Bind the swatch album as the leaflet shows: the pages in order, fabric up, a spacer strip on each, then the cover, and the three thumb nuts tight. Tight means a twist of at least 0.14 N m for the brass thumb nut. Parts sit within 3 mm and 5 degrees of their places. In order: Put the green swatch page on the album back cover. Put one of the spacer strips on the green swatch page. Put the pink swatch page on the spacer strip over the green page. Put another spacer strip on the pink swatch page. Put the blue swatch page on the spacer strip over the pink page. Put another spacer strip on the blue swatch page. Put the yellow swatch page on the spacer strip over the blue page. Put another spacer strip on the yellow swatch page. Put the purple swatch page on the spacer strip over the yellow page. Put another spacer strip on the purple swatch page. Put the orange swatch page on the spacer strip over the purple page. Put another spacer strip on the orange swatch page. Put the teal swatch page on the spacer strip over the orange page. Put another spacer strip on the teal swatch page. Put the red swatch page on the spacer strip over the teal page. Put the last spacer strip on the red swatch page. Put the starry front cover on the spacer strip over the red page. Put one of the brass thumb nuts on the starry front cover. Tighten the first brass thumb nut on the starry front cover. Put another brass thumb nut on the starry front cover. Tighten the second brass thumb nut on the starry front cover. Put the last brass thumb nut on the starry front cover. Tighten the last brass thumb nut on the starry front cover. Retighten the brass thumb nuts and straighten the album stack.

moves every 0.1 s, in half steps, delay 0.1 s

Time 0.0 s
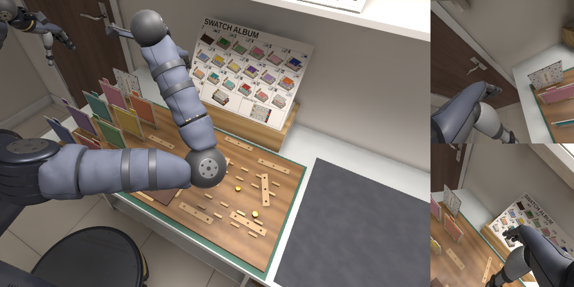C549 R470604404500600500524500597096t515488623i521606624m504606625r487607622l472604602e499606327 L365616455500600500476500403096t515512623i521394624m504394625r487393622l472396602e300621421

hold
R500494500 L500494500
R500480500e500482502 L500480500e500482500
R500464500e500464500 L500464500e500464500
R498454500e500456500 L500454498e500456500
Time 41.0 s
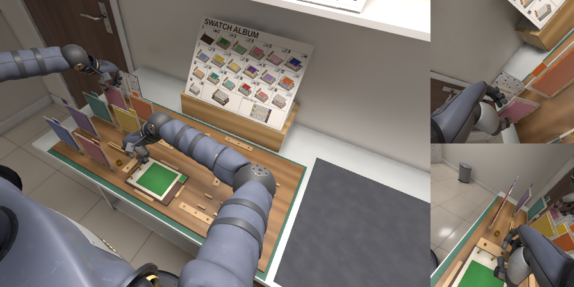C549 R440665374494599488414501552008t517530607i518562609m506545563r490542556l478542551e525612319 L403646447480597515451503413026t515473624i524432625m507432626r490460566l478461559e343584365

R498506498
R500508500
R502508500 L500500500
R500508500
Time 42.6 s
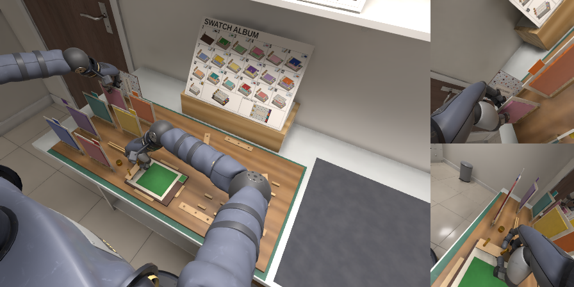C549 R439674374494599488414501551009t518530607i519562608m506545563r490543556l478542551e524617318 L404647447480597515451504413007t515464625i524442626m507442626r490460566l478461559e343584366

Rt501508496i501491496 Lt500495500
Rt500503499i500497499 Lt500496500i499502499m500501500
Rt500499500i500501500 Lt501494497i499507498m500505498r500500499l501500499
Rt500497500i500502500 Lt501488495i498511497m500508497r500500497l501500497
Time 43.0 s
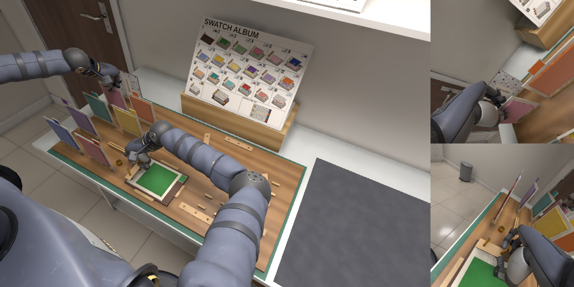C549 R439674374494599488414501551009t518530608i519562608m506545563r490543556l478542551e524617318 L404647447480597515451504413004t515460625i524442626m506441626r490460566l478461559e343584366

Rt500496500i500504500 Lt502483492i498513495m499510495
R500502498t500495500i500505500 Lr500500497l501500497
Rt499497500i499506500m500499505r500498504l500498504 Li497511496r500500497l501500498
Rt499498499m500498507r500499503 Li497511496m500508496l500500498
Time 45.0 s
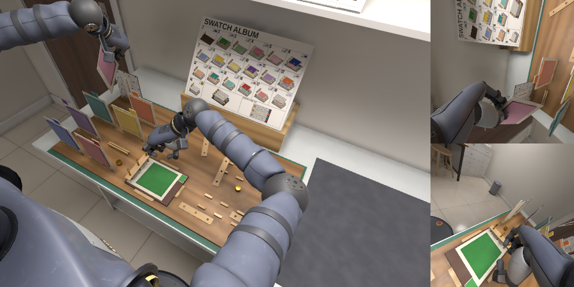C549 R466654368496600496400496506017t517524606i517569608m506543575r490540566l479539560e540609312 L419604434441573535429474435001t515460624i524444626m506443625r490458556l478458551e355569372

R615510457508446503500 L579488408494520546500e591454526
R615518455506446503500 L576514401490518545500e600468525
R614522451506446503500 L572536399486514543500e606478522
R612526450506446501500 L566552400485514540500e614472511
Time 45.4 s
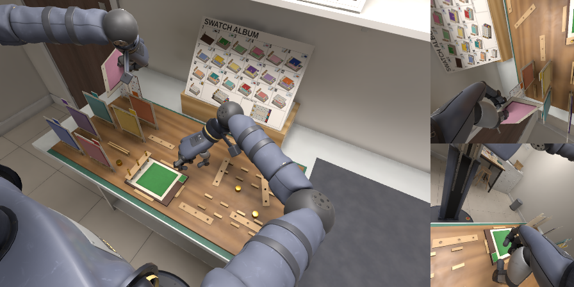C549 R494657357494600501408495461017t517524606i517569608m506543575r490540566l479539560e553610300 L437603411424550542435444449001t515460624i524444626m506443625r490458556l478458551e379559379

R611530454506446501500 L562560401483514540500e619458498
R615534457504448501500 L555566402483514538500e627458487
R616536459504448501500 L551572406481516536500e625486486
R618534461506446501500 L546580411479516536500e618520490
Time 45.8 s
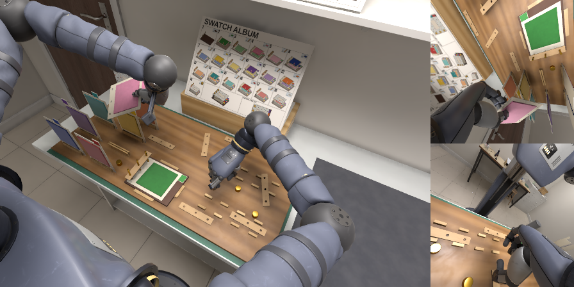C549 R515662349492600503426496433017t517524606i517569608m506543575r490540566l479539560e557609295 L448615393418534545448424462001t515460624i524444626m506443625r490458556l478458551e400552378

R614530465506446501500 L543586417479516536500e619538486
R599522471504452501500e518474486 L541588419479518536500e614548481
R578514478504460501500e515468494 L539590418479522534500
R550508487504472499500 L535592422479524534500
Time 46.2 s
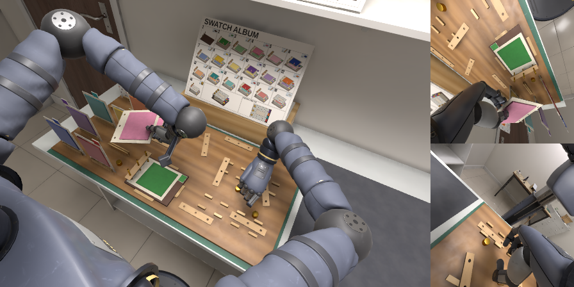C549 R537668343488599504456498410017t517524606i517569608m506543575r490540566l479539560e561606290 L458633375417519552467407481001t515460624i524444626m506443625r490458556l478458551e426559375

R525504493502484498500 L530592427479524534500e578612476
R508502499500492498500 L525584435482522530500e553628483
L518572444483520524500e529624482
L511550463487516518500e514594484
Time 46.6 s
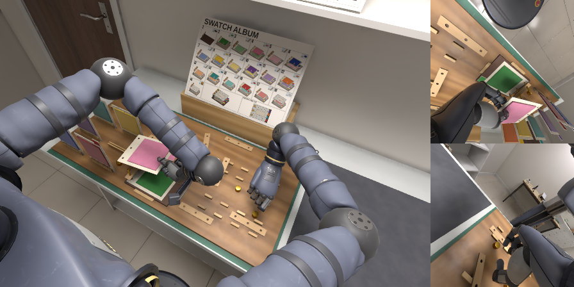C549 R543669342488599504466500406017t517524606i517569608m506543575r490540566l479539560e563604290 L465652360424508564489401499001t515460624i524444626m506443625r490458556l478458551e443582370

L505532478494510511500e508556487
L501520490497506504500e501530494
L500510498e498516498
R500500500 L500508500e498508500
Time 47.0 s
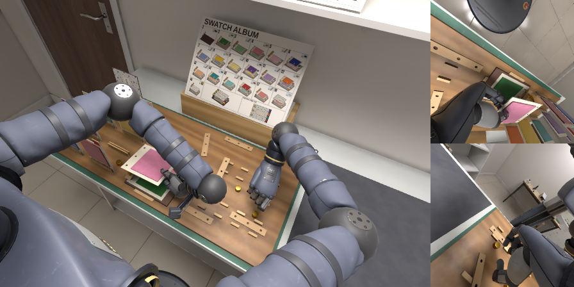C549 R543669342489599504466500406017t517524606i517569608m506543575r490540566l479539560e562604290 L466658356428506569496400505001t515460624i524444626m506443625r490458556l478458551e445596367

L500506500
L500504500t500484494r500499500
L500502500
hold
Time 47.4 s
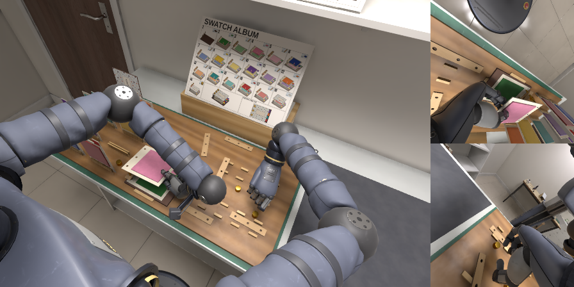C549 R543669342489599504466500406017t517524606i517569608m506543575r490540566l479539560e562604290 L466659356428506569496400505001t515460624i524444626m506443625r490457556l478458551e445597367

hold
hold
hold
L498500500t502483493
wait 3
L498504498506500499500
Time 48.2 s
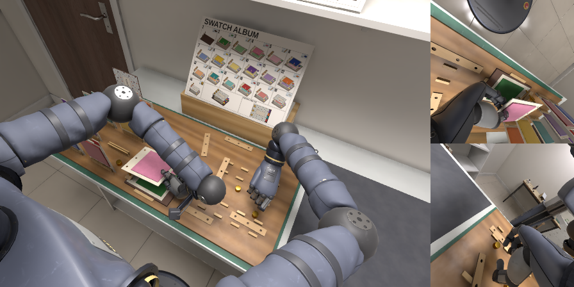C549 R543669342489599504466500406017t517524606i517569608m506543575r490540566l479539560e562604290 L466659356428506569496400505001t514460624i524445626m506443625r490457556l478458551e445597367

L499508496512500498500
L499510496514502498500
L499508496514502498500e513498490
L498508498
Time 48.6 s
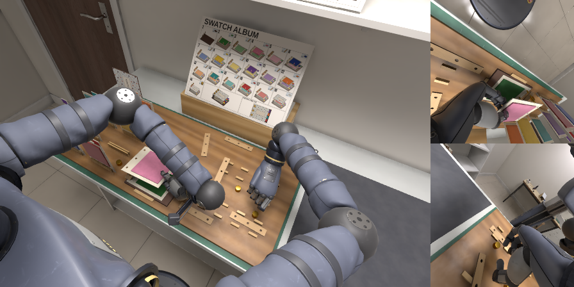C549 R543669342489599504466500406017t517524606i517569608m506543575r490540566l479539560e562604290 L466661356428502570495400498001t514460624i524445626m506443625r490457556l478458551e446599366

L500508498
L498508500
L498506500
L498506502
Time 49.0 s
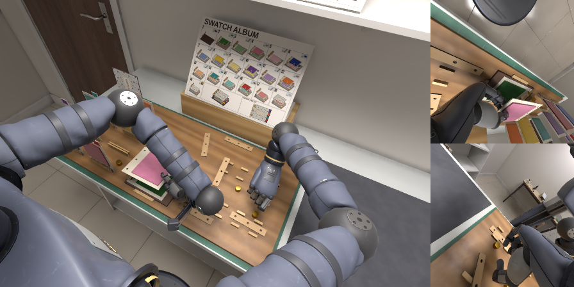C549 R543669342489599504466500406017t517524606i517569608m506543575r490540566l479539560e562604290 L466662355429500570494400494001t514460624i524445626m506443625r490457556l478458551e448599365

L500506500
L500506500
L500508500e496512499
hold
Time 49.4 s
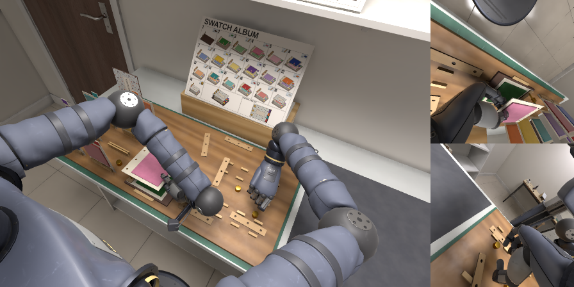C549 R543669342489599504466500406017t517524606i517569608m506543575r490540566l479539560e562604290 L466664355429500570494400494001t514460624i524445626m506443625r490457556l478458551e448601364

hold
hold
L500494500
L500490500
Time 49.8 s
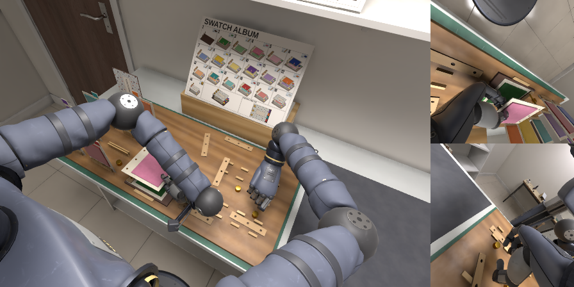C549 R543669342489599504466500406017t517524606i517569608m506543575r490540566l479539560e562604290 L466664355429500570494400494001t514460624i524445626m506443625r490457556l478458551e447601364

L498488500
L498488498e504486501
L500490498
L503492496502502500500
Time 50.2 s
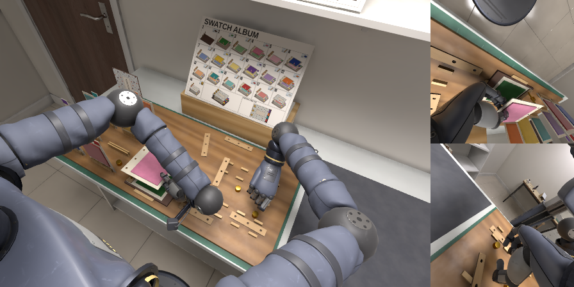C549 R543669342489599504466500406017t517524606i517569608m506543575r490540566l479539560e562604290 L465662355429500570494400494001t514460624i524445626m506443625r490457556l478458551e447599365

hold
hold
hold
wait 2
L500500500497500496500
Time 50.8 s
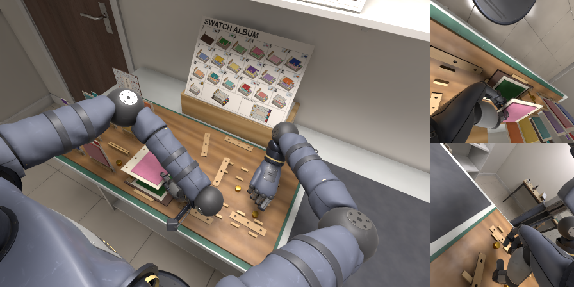C549 R543669342489599504466500406017t517524606i517569608m506543575r490540566l479539560e562604290 L466661355429500571494400493001t514460624i524445626m506443625r490457556l478458551e448598365

L500500502495498493500
L500502502t503483493e487508508
L500504500500500498500
L500506500
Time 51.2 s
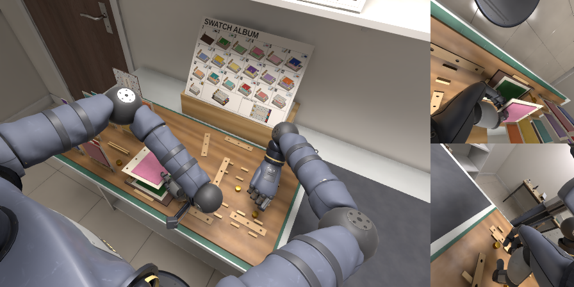C549 R543669342489599504466500406017t517524606i517569608m506543575r490540566l479539560e562604290 L466662355429504570491400496001t515460624i524445626m506443625r490457556l478458551e446599366

L500506500
L500506500
L500506500
L500508500
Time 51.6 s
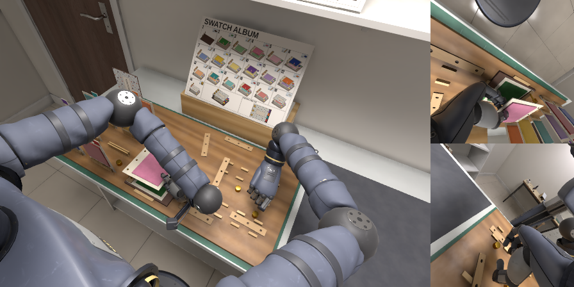C549 R543669342489599504466500406017t517524606i517569608m506543575r490540566l479539560e562604290 L466663355429503570491401495001t515460624i524445626m506443625r490457556l478458551e446600366

L500506500e496512499
L500504500
hold
hold
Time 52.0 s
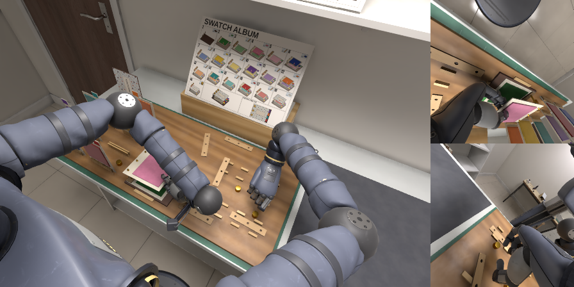C549 R543669342489599504466500406017t517524606i517569608m506543575r490540566l479539560e562604290 L466664355429503570491401495001t515460624i524445626m506443625r490457556l478458551e446602365

hold
L500514498
L502526498498500498500e494524497
L500520498495500493500e481528506
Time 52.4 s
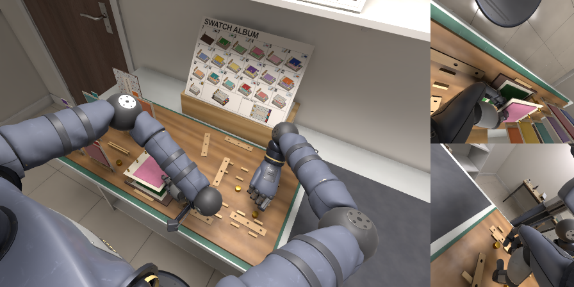C549 R543669342489599504466500406017t517524606i517569608m506543575r490540566l479539560e562604290 L466666355429504570490401495001t515460624i524445626m506443625r490457556l478458551e446602365

L498506500492500487500e470520516
L496498501490500483500
L496496503492500483500e477482523
L496496503494500485500e487470518
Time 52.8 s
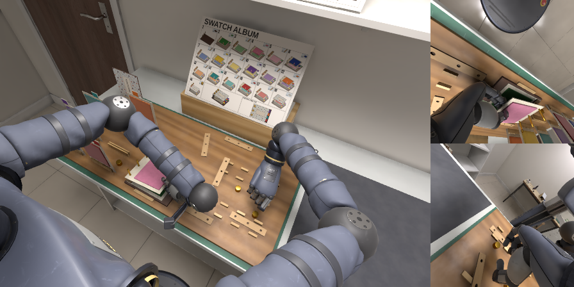C549 R543669342489599504466500406017t517524606i517569608m506543575r490540566l479539560e562604290 L466668355430515569480402502001t515460624i524445626m506443625r490457556l478458551e440607368

L496496501495500489500
L498496502497500496500
hold
L500500500
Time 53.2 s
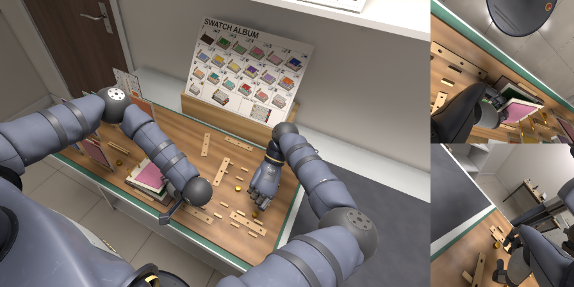C549 R543669342489599504466500406017t517524606i517569608m506543575r490540566l479539560e562604290 L465668356431522569474404505001t515460624i524445626m506443625r490457556l478458551e438602371

hold
Rt500496500i500504500 Lt502487495i498507497m500506497
Rt498491501i499509500 Lt501496499i499503499m500502499e504488501
L500498500t500501500i500499500m500499500
Rt499495500 L502494498t500502500i500498500m500498500e508484499
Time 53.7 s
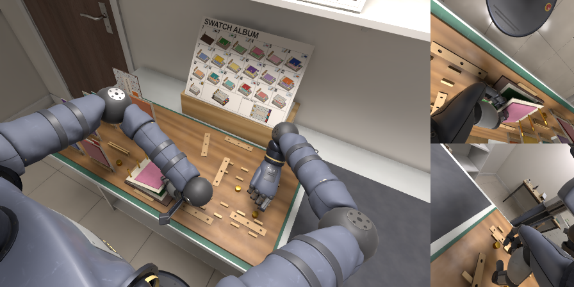C549 R543669342489599504466500406023t517520607i517574608m506543575r490540566l479539560e562604290 L465668356431522569474404505002t515460624i524444626m506443625r490457556l478458551e438602371

L509494493t500503500i500497500m500497500e508492497
L520494487t500504500i500496500m500496500e509510491
L531496480t500510500i500490500m500490500r500502503l501502503e512528483
L550494470t500509500r500503504l500501503e524542469
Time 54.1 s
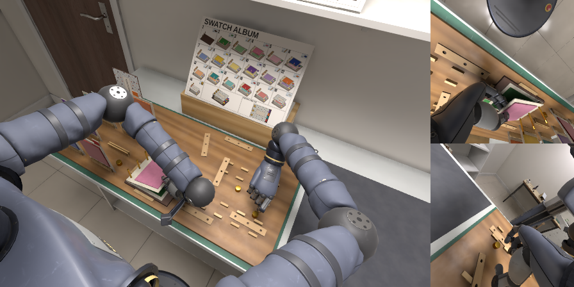C549 R543669342489599504466500406030t516516607i516578608m506543575r490540566l479539560e562604290 L467667354431522569474404505009t514464624i524441626m506439625r490457556l478458551e440601370

L564490462m500496500r500501505l500501504e538540457
L555478467t501503500r500501503l500501502e539508465
R500498498 L535466478l501502504e533476480
R495492493 L513462492501498496500r500500502e514464500
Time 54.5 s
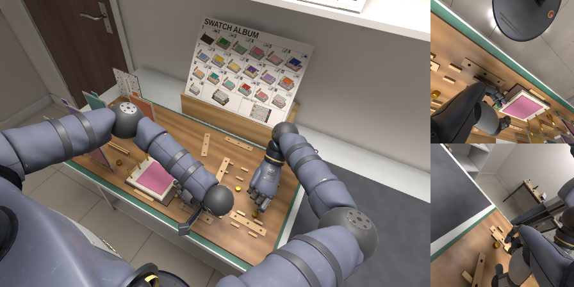C549 R543669342489599504466500406030t516516607i516578608m506543575r490540566l479539560e562604290 L479664348431522569474403505025t515473624i524432626m506432625r490459561l478460555e448607362

R486490486 L490464503503492490500t500501500r500500502l501501503e494464517
R471502472 L457462517506482483500r500500502e464462542
R457520458 L430456525507472475500r500500502l500500502e437450560
R454534453 L413448533508464469500r500500502e420414568
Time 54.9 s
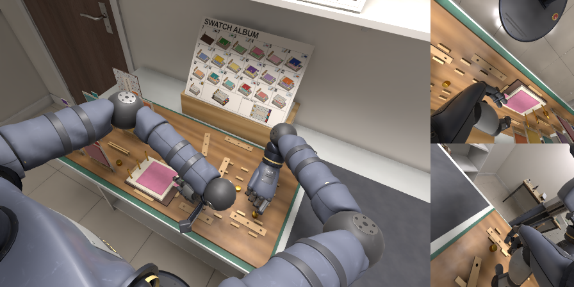C549 R540668338489599504466500406030t516516607i516578608m506543575r490540566l479539560e564604287 L477656348428525565467406501026t515474624i524432626m506433625r490460564l479461558e446599366

R459538456e506512485 L402442537509462465500r500500502e411378561
R472532468e503518480 L397442543508460467500e395360546
R485522480 L399442549506458467500e374374536
R491516491 L398444555506458467500e347414528
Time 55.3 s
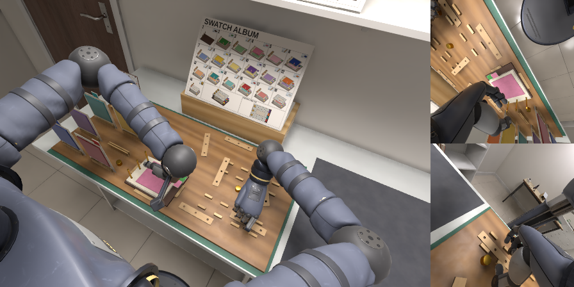C549 R531676329489599504466500406030t516516607i516578608m506543575r490540566l479539560e566607282 L456645355421540547447417483026t515474624i524432626m506433625r490460566l478461560e427575378

R496510497 L397446561505460466500e320450518
L396450565505460464500
L396454567505460464500
R500500500 L396462565505462464500
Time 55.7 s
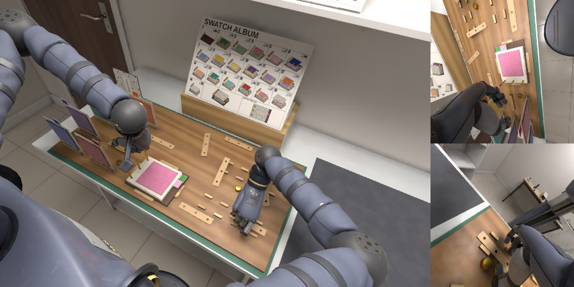C549 R530678328489599504466500406030t516516607i516578608m506543575r490540566l479539560e566609281 L434634367424560525435434462026t515474624i524432626m506433625r490460566l478461560e388562382

L396468565505464464500
L395478563507466463500
L393488560509468461500
L388496556511468461500
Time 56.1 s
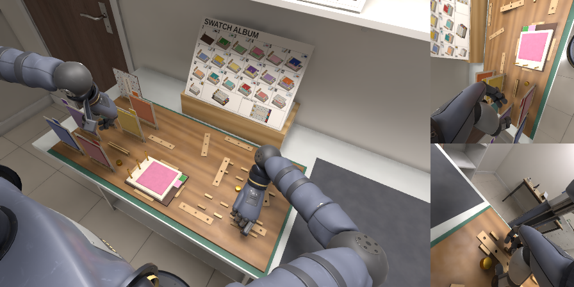C549 R530678328489599504466500406030t516516607i516578608m506543575r490540566l479539560e566609281 L409628381442581508433458439026t515474624i524432626m506433625r490460566l478461560e337575359

L384504549511468461500
L386514541515470460500e413594337
L391522532517472462500e444590343
L408522522517474466500
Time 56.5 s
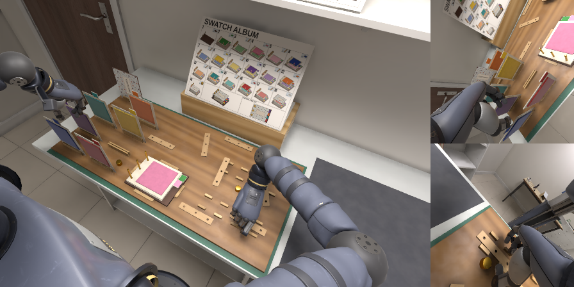C549 R530678328489599504466500406030t516516607i516578608m506543575r490540566l479539560e566609281 L389629390465593505439481423026t515474624i524432626m506433625r490460566l478461560e320590333

L429520515514478472500
L458512509509484479500
L481506504504490488500
hold
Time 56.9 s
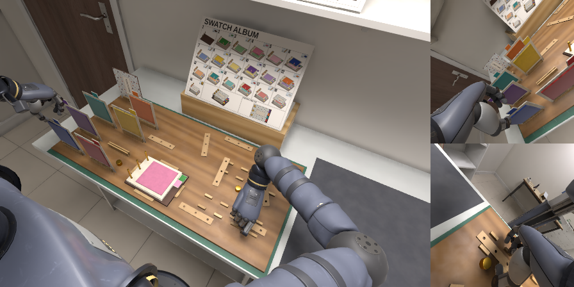C549 R530678328489599504466500406030t516516607i516578608m506543575r490540566l479539560e566609281 L374634394485598511450502413026t515474624i524432626m506433625r490460566l478461560e316602310

L500502500500498498500
hold
hold
R500500500499500496500
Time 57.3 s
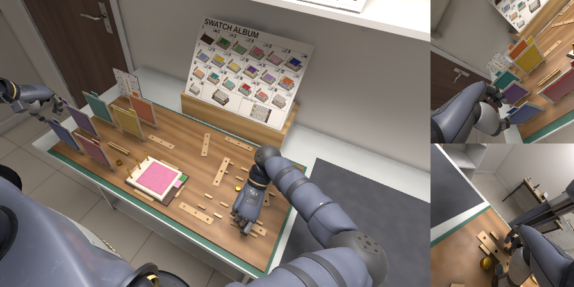C549 R530678328489599504466500406030t516516607i516578608m506543575r490540566l479539560e566609281 L373634394487599511453503412026t515474624i524432626m506433625r490460566l478461560e316602309

R498500500497500492500
R498498498494500485500
R499498496492502481500
R496500497493502479500
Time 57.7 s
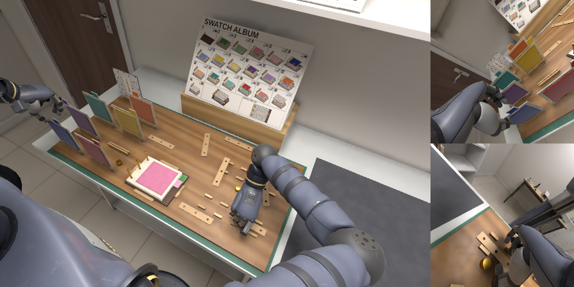C549 R531678328497600501466500406030t516516607i516578608m506543575r490540566l479539560e564609284 L373634394487599511452503412026t515474624i524432626m506433625r490460566l478461560e316602309

R496500497492500481500
R498500498494500485500
R498500500495500489500
hold
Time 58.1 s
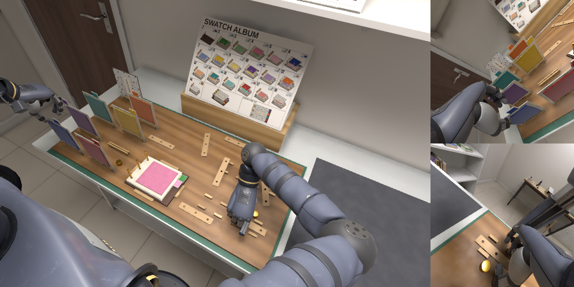C549 R530678327509600497466500406030t516516607i516578608m506543575r490540566l479539560e563608287 L373634394487599511452503412026t515474624i524432626m506433625r490460566l478461560e316602309

hold
hold
R500512502500502500500t501505500i501495500
R500524502
